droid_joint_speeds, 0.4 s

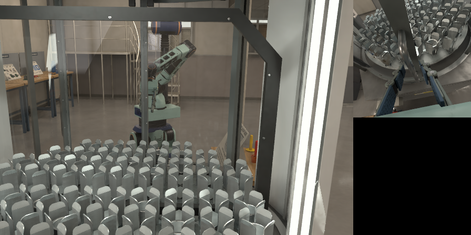R joints -37 41 -91 124 -78 -40 -81, 507 -324 442, 63 -43 -64, -56 -83 1, 43. Torso joints 458. Base. Camera 1937 -1072 779, -81 53 -23, 54 84 2

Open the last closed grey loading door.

[0.00, 0.00, 0.00, 0.00, 0.00, 0.00, 0.00, 0.94, 0.000, 0.000, 0.000, 0.000]
